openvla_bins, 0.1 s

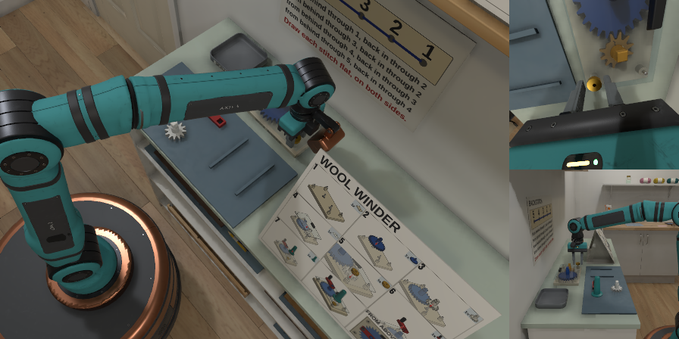R 106 -81 1100, -5 44 90, 72 -61 34, 34. Base. Camera 1001, 4 -44 -90

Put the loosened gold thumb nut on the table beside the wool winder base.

129 128 128 126 146 165 79 128 128 128
